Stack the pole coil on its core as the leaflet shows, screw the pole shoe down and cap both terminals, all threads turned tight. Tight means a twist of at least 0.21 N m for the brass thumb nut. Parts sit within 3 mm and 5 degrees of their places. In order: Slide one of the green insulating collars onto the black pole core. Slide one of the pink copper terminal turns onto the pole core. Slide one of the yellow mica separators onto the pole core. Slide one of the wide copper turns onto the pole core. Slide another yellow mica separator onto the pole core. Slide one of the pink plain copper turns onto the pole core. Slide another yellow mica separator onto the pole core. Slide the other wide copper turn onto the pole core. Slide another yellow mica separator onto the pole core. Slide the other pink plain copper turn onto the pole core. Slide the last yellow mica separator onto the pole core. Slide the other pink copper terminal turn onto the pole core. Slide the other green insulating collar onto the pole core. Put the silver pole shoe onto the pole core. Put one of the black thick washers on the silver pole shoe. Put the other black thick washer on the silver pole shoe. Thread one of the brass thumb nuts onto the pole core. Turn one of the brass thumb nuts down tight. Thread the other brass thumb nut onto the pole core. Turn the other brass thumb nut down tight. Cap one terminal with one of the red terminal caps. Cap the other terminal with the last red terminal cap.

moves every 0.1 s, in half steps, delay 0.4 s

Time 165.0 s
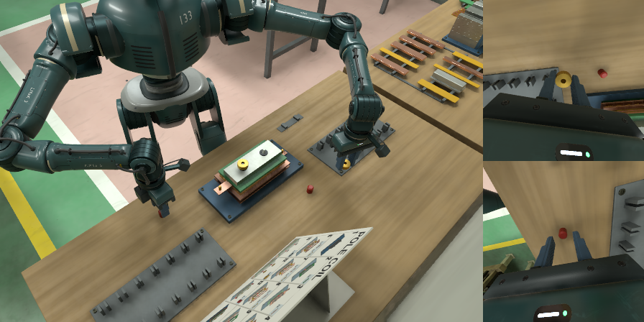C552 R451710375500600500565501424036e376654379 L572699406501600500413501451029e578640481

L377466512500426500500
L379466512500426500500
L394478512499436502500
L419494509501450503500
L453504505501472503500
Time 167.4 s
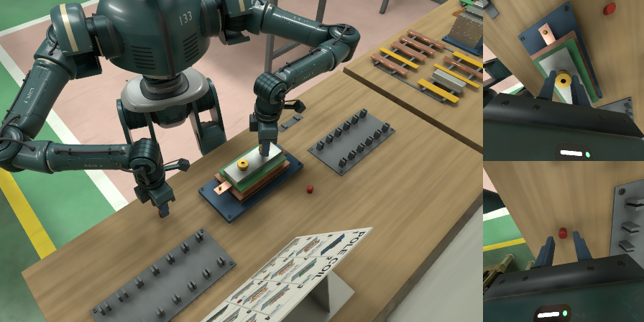C552 R451710375500600500565500424036e376654379 L521692412500600500501500400029e574641466

L503502499500618500500
L503502499500620500500e500494500
L500502500500618500500
L500502500500618500500
L502502501500620500500
L502502501500620500500e500494500
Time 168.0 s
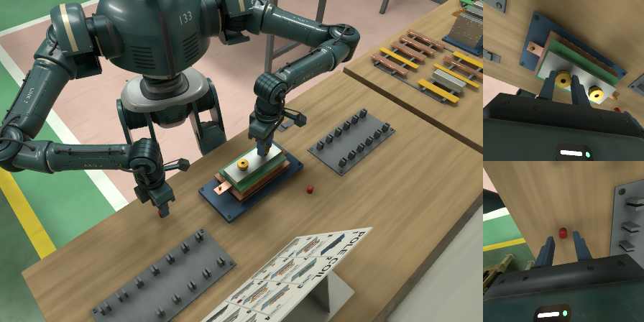C552 R451710375500600500565500424036e376654379 L521692412500600501429500430029e574641466

L502504501500618500500
L502504501500618500500
L502504501501620498500
L502504501499620497500e502492501
L502504501498620499500
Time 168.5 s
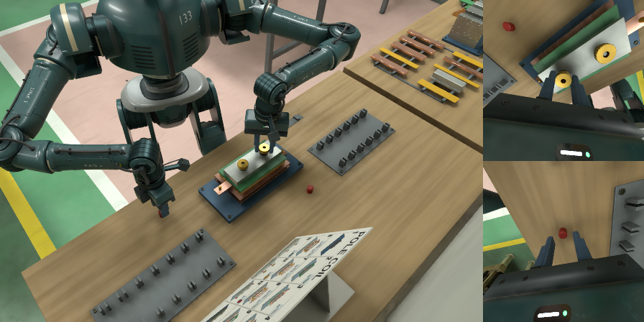C552 R451710375500600500565500424036e376654379 L521692412500600500405500532029e574640465

L502504501500618500500
L502504501500618500500
L502504501498618499500
R501500498 L502504501498620499500e501494503
L503504499498620499500
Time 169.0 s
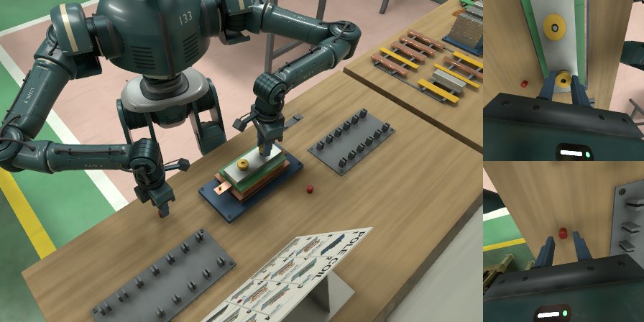C552 R451710375500600500565500424036e376654379 L521692412500600499487501599029e574639465

L503504499498620499500
L503504499498618499500
L503504499498618499500e501496503
L503504499500620500500
L503504499500620500500
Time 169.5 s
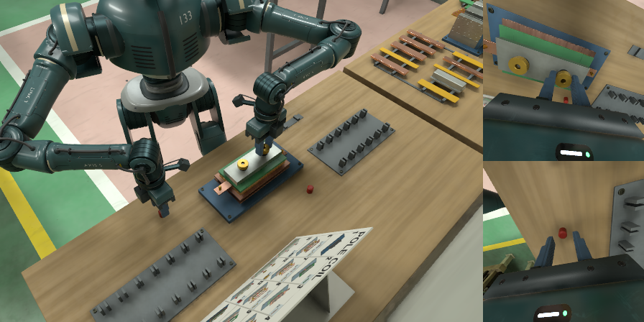C552 R451710375500600500565500424036e376654379 L521692412499600499589501546029e574638465

L503504499500602500514
L501504498500520500508
L501504498500432500500e500498500
L500498500498390499500
L498498499498382499500
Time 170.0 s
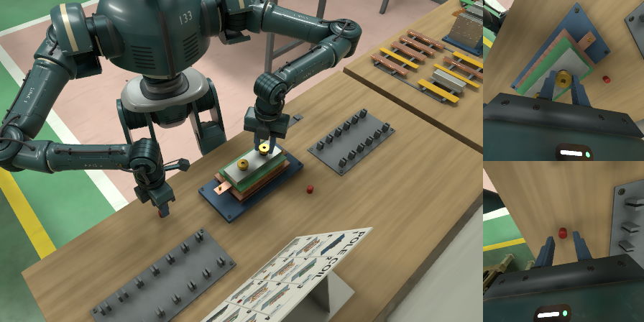C552 R451710375500600500565500424036e376654379 L521692412499600500589501454031e574638466

L498500499500382500500
L500500500502380501500e502498501
L500500500500382500500
L501498498500382500500
L500500500500382500500
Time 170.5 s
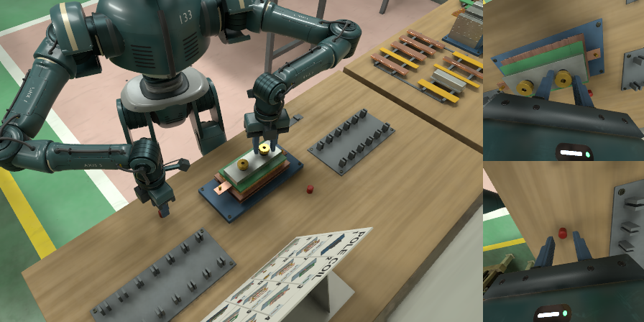C552 R451710374500600500565500424036e376653379 L521693412500600499591501541037e574639465

L500500500500380500500e500502500
L500500500500382500500
L500500500499380502500
L500500500499380502500e498502499
L500500500500382500500
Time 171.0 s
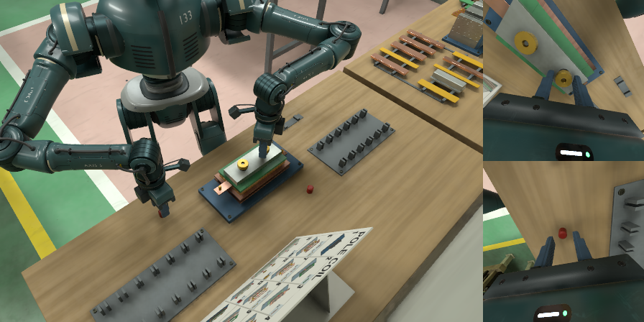C552 R451710374500600500565500424036e376653379 L521692412501600499504501600037e574639465

L498500499500382500500
L497500501500382500500e499502497
L499500502502382501500
L500500500499380502500
L501500498499380502500
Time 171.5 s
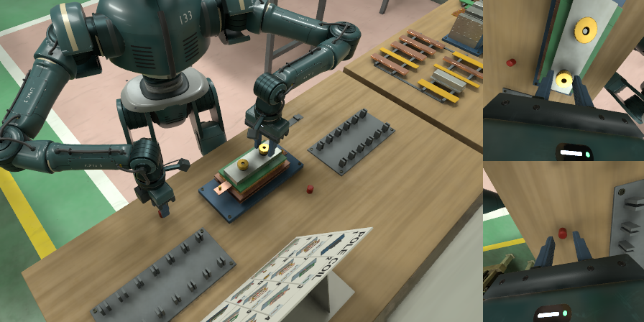C552 R451710374500600500565500424036e376654379 L521692412501600499412501547037e574640465

L502500501500382500500e500498500
L500500500500382500500
L500500500500382500500
L500500500500380500500
L500500500499382502500e498500499
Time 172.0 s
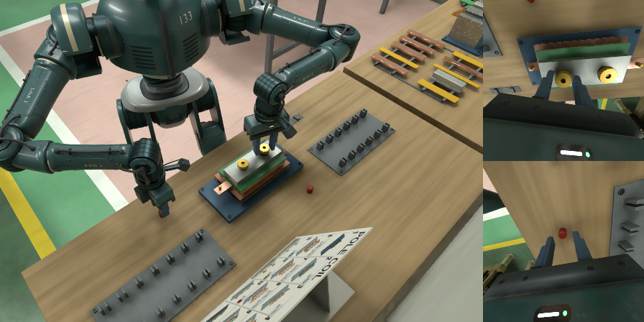C552 R451710374500600500565500424036e376654379 L521692412500600501419501441037e574641465

L500500500499382502500
L500500500500390500500
L500500500500430500500
hold
L500500500500496500500
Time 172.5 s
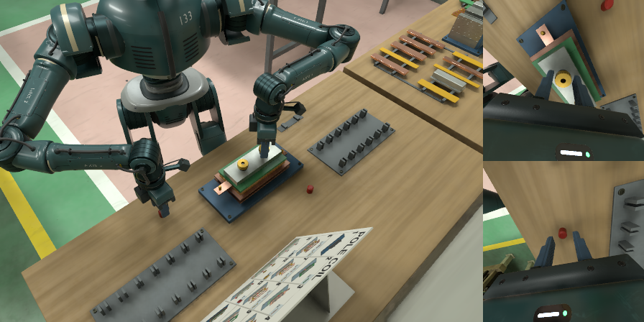C552 R451710374500600500565500424036e376654379 L521692412499600500527501404037e574642466

hold
hold
L500500500500550500486
L500500500500600500500
L500500500500618500500e502490501
L501500498500618500500
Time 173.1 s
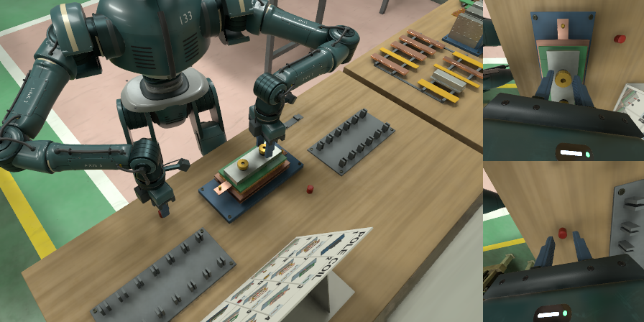C552 R451710374500600500565500424036e376654379 L521692412499600500547501412037e574642465

L501500498500620500500
L500500500498620499492
L500500500498618499500
L500500500500618500500e499492497
L500500500500620500500
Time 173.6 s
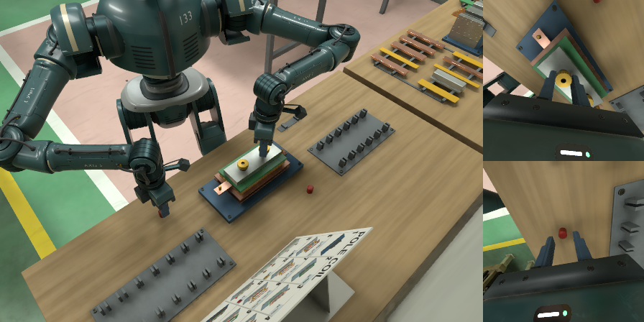C552 R451710375500600500565500424036e376654379 L521692412500600501448501415029e574641465

L501500498500620500500
L500500500500618500500
L500500500500618500500e499492497
L500500500500620500500
L500500500498618499500
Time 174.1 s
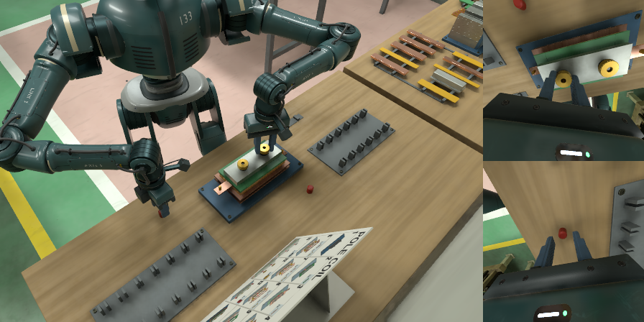C552 R451710374500600500565500424036e376654379 L521692412501600500400501510029e574640465

L501500498498618499500
L501500498500620500500
L501500498498618499500e500494500
L501500498498618499500
L501500498498618499500
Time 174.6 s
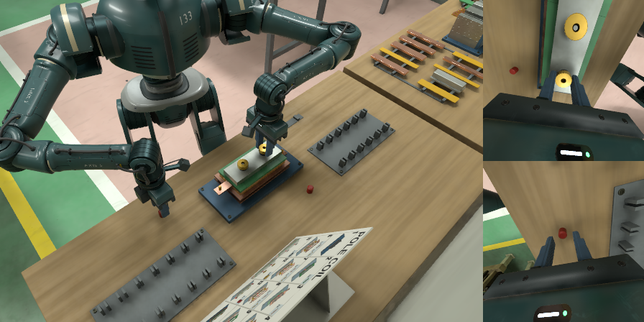C552 R451710374500600500565500424036e376654379 L521693412500600499465501594029e574640465

L501500498498620499500
L501500498498620499500e500494500
L500502500498620499500
L500502500498618499500
L500500500500618500500
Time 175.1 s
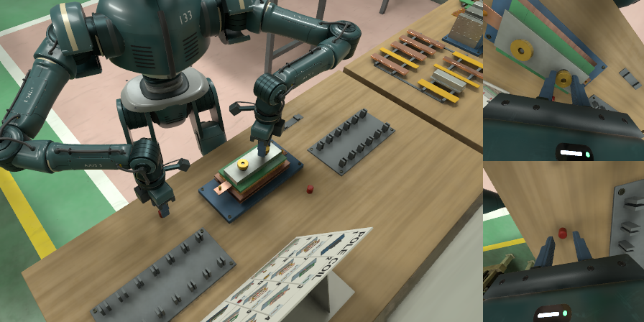C552 R451710374500600500565500424036e376654379 L521693412500600499568501573029e574639465

L500502500500620500500e499492497
L500502500500604500514
L500502500500520500508
L500500500500430500500
L500500500500388500500
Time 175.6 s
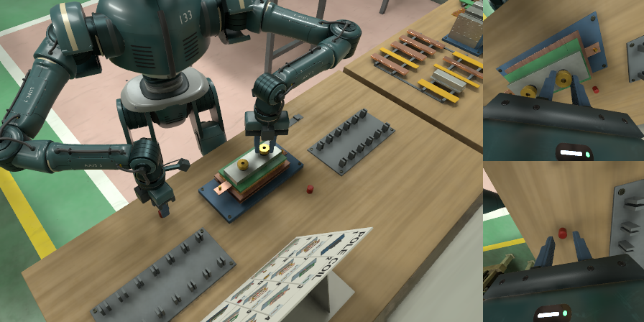C552 R451710375500600500565500424036e376654379 L521693412499600499595501470029e574637465

L500500500500382500500e500500500
L500500500500382500500
L500498500500382500500
L500500500500380500500
L500500500500380500500e500502500
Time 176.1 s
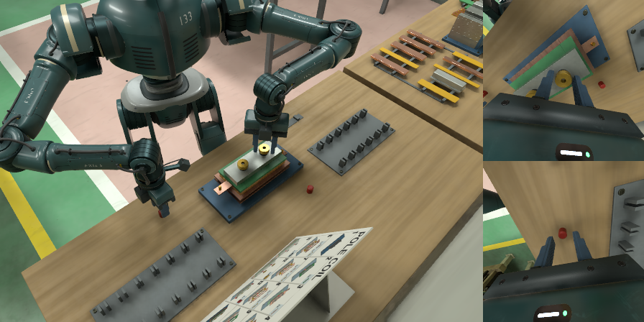C552 R451710374500600500565500424036e376654379 L521693412499600499600501509037e574638465

L500500500500382500500
L500500500500382500500
L500502500500382500500e500502500
L500500500500382500500
L500500500499382502500
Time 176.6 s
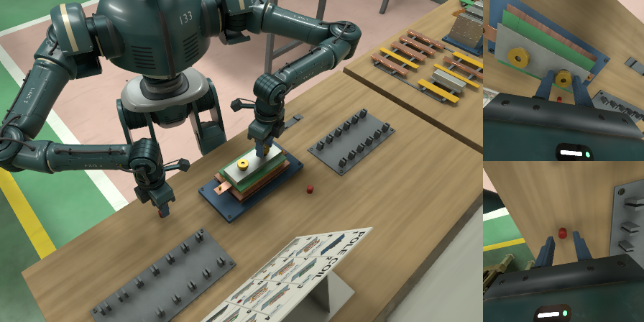C552 R451710374500600500565500424036e376654379 L521693412500600499536501593037e574639465

L500500500499382502500e501502503
L500500500500380500500
L500500500502380501500
L500500500501382503500e501502503
L500500500500382500500
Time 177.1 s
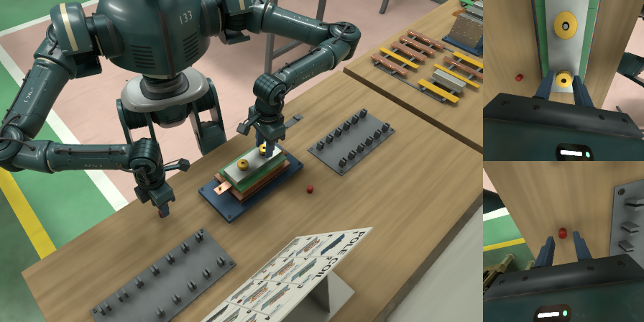C552 R451710374500600500565500424036e376654379 L521693412501600499433501574037e574640466

L500500500500380500500
L500500500500382500500
L500500500500382500500e500502500
L500500500500382500500
L500500500500380500500
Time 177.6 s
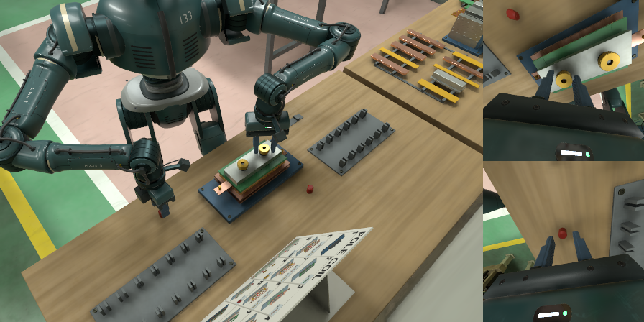C552 R451710374500600500565500424036e376654379 L521693412500600501408501460037e574641465

L500500500500382500500e500502500
L500500500499382502500
L500500500499390502500
L500500500500430500500
hold
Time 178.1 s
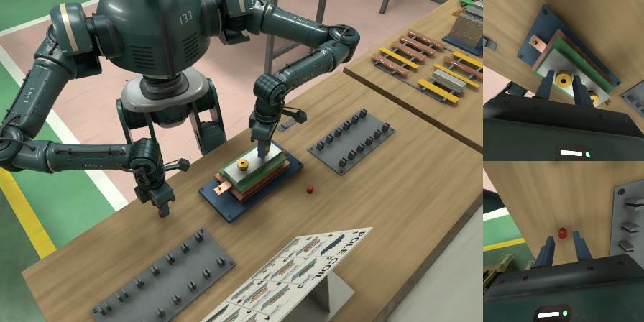C552 R451710374500600500565500424036e376654379 L521693412500600501495501400037e573642465

L500500500500496500500
L500500500
hold
L500500500500510500486
L500500500500550500500
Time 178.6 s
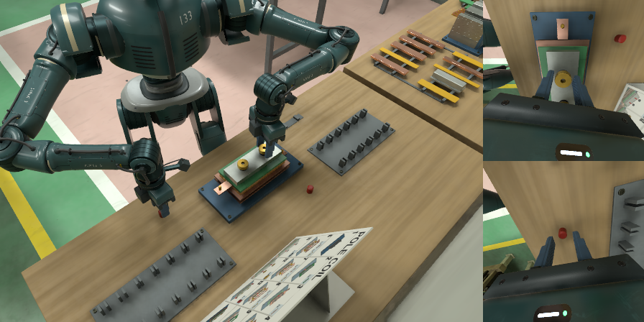C552 R451710374500600500565500424036e376654379 L521693412499600500547501412037e573643466

L500500500500594500500e501488498
L501500498498614499500
L501500498498618499500
L501500498500620500492
L501502498500618500500
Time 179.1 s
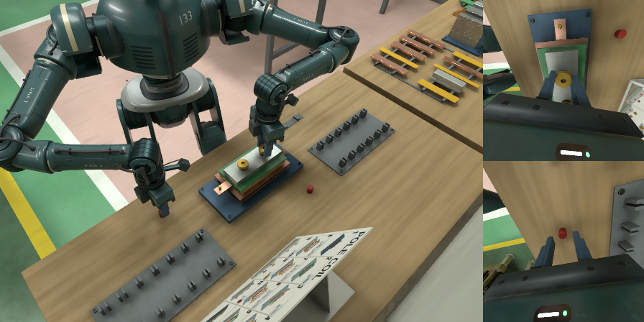C552 R451710374500600500565500424036e376654379 L521693412499600501512501401029e574642465

L501502498498618499500e500494500
L500500500498620499500
L500500500498620499500
L500500500500618500500
L501502498500618500500e502492501
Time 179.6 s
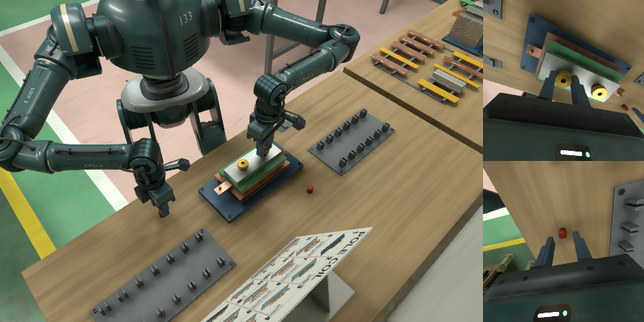C552 R451710375500600500565500424036e376654379 L521693412500600501423500436029e574641465

L501502498500620500500
L501502498500620500500
L503502499498620499500
L503502499498618499500
L503502499499618497500e502492501
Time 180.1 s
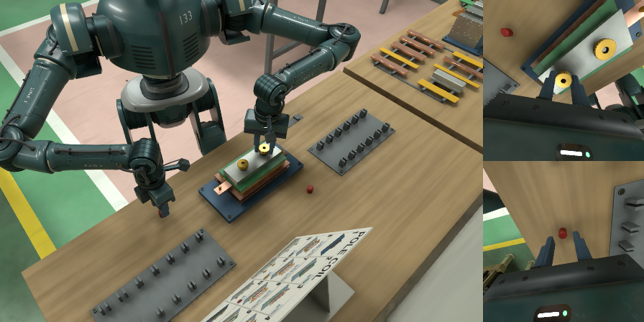C552 R451710375500600500565500424036e376654379 L521693412501600500409500541029e574640465

L501502498499618497500
L501502498498618499500
L501500498498620499500
L501500498498618499500
L501500498500618500500e502492501
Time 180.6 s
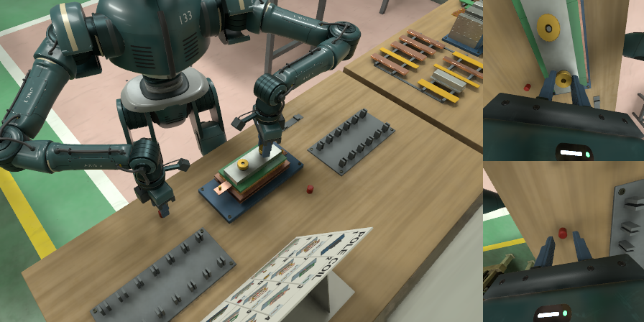C552 R451710375500600500565500424036e376654379 L521693412500600499497501600029e574639465

L501502498500620500500
L501502498498618499500
L501502498498618499500
L501502498500618500500
L501502498500602500515e499492497
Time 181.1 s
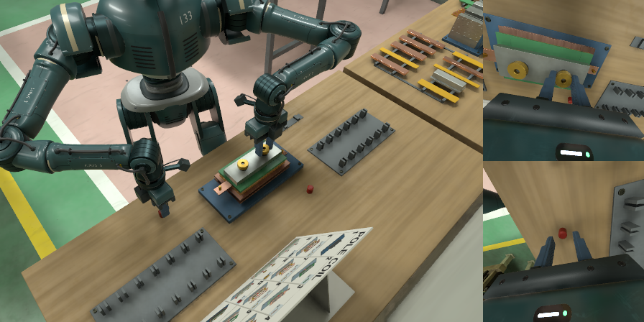C552 R451710375500600500565500424036e376654379 L521693412499600499589501546029e574638465

L501500498500522500508
L500500500500432500500
L499500502500390500500
L499500502500380500500
L500500500500380500500e500500500
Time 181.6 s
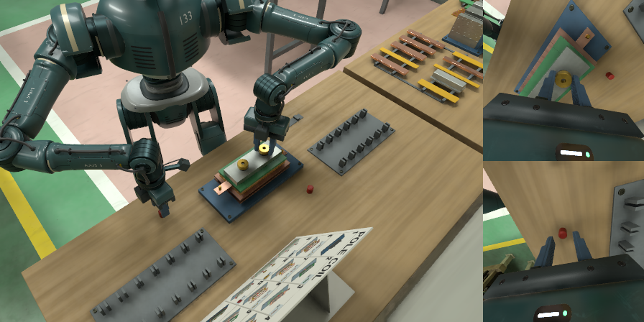C552 R451710374500600500565500424036e376654379 L521693412499600500591501457039e574637465

L500500500500382500500
L500500500500382500500
L500500500500382500500
L500500500500382500500e500500500
L500500500500380500500
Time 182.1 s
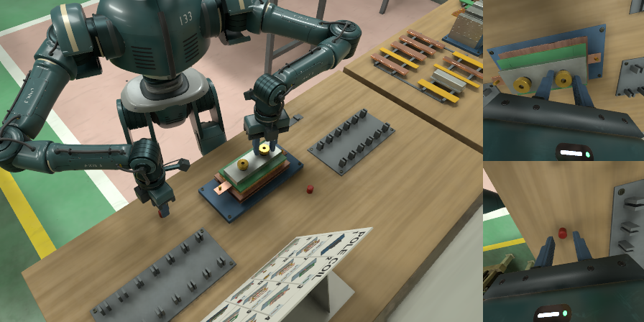C552 R451710374500600500565500424036e376654379 L521693412500600499580501560037e574638465

L500500500500382500500
L500502500500380500500
L500500500500380500500e500502500
L500500500499382502500
L500500500499382502500
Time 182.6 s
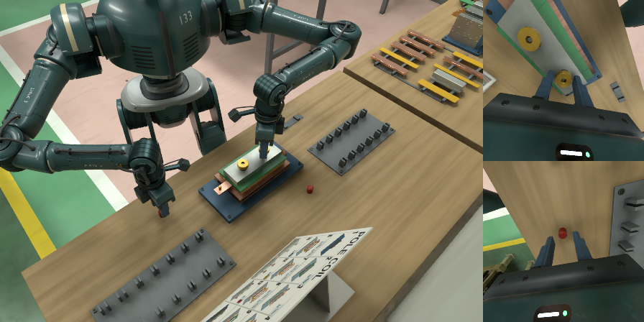C552 R451710374500600500565500424036e376654379 L521693412501600499482501598037e574639465

L500500500500382500500e499500497
L500500500500382500500
L500500500500382500500
L500500500499382502500
L500500500499382502500e498500499
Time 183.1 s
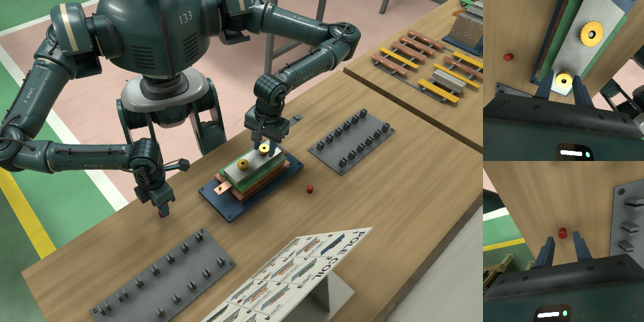C552 R451710374500600500565500424036e376654379 L521693412501600500407501537037e574640465

L500500500502382501500
L500500500500380500500
L500500500500380500500
L500500500500382500500
L500500500499382502500e501498503
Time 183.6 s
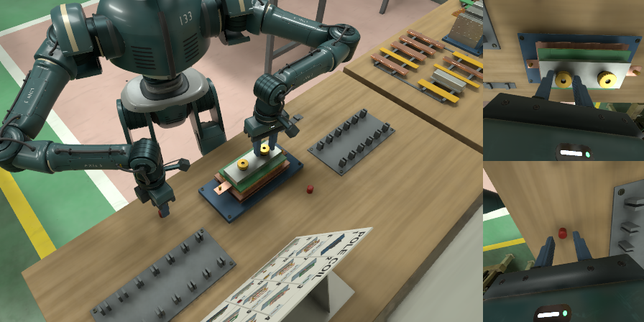C552 R451710374500600500565500424036e376654379 L521693412500600500426501433037e574641465

L500500500499390502500
L500500500500430500500
hold
L500500500500496500500
hold
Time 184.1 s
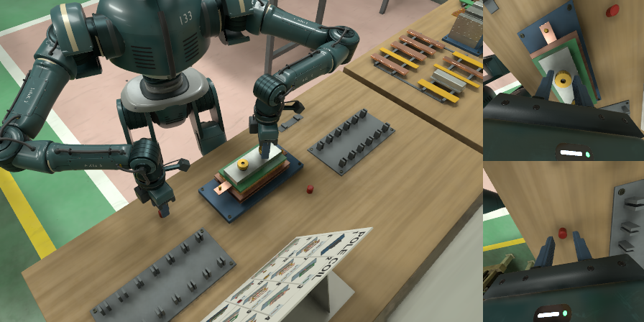C552 R451710374500600500565500424036e376654379 L521693412499600500536501407037e574642466

hold
L500500500500550500486
L500500500500600500500
L500500500500618500500
L500500500498620499500e500494500
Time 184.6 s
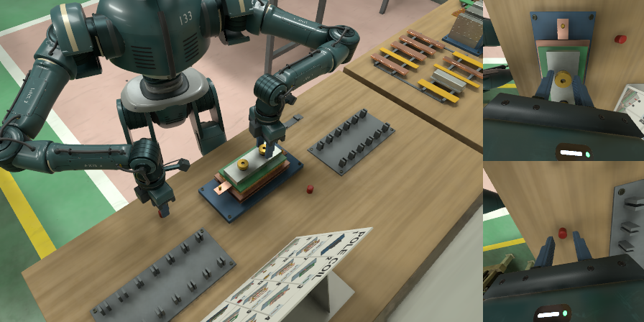C552 R451710374500600500565500424036e376654379 L521693412499600500547501412037e574642466

L500500500498618499500
L500500500500620500492
L500500500500620500500e499492497
L500500500500618500500
L502500501501618498500
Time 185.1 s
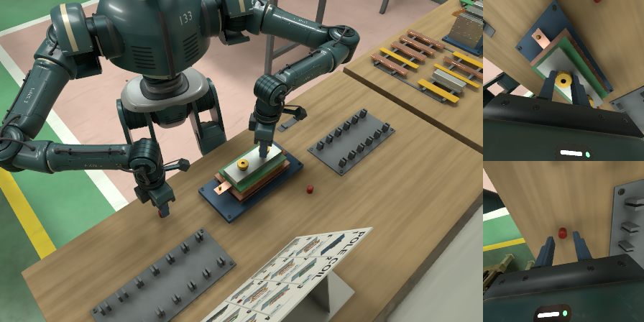C552 R451710374500600500565500424036e376654379 L521693412500600500448500414029e574642466

L502500501501618498500
L502500501500620500500
L502500501498620499500e500490500
L502500501498618499500
L502500501499618497500
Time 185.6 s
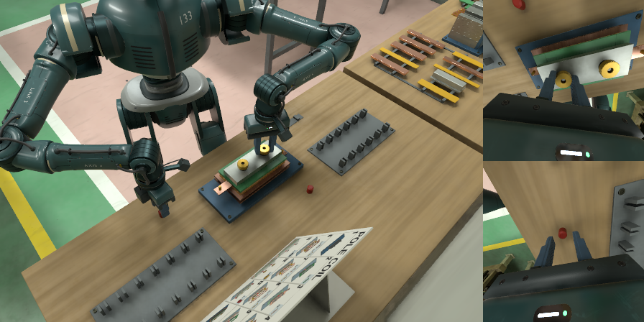C552 R451710374500600500565500424036e376654379 L521693412500600500400500498029e574641465

L502500501499620497500
L502500501499620497500
L502500501499620497500e499492497
L503500499498620499500
L503500499498618499500
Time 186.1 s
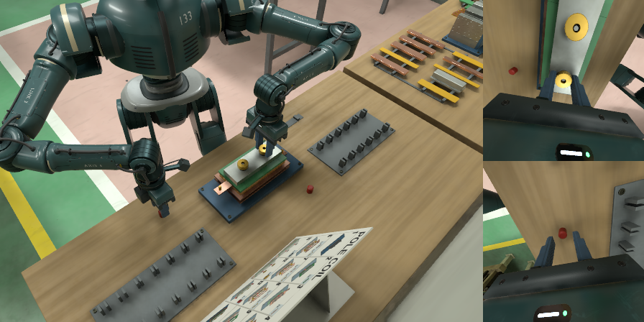C552 R451710374500600500565500424036e376654379 L521693412500600499464501593029e574640465

L503500499498618499500
L503500499498620499500e500490500
L503500499498620499500
L501500498498618499500
L501500498498618499500
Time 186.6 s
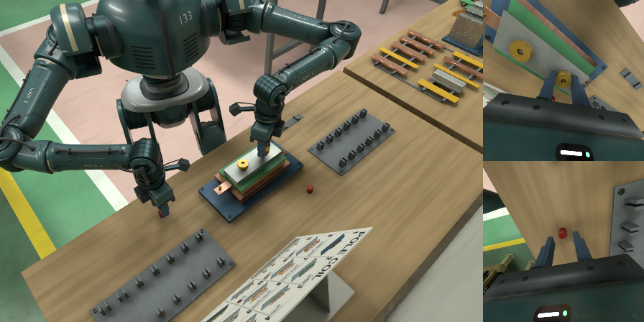C552 R451710374500600500565500424036e376654379 L521693412500600499568501573029e574639465

L501500498498618499500
L501500498500602500515
L501500498500520500508e499494497
L501500498498432499500
L500500500500390500500
